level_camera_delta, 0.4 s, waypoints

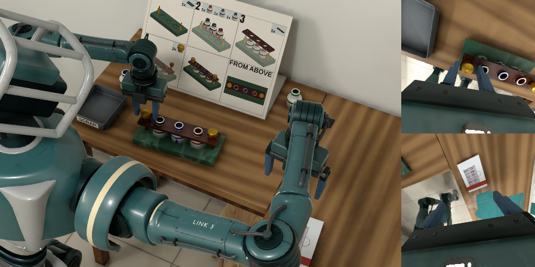R 224 1170 879, 0 100 0, 85 0 -52, 110. L -122 1325 1222, 0 100 0, 97 0 -26, 41. Base. Camera 1412, 1 76 65, 100 -2 0

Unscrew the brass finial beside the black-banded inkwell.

L500500501500557500501 B500500500
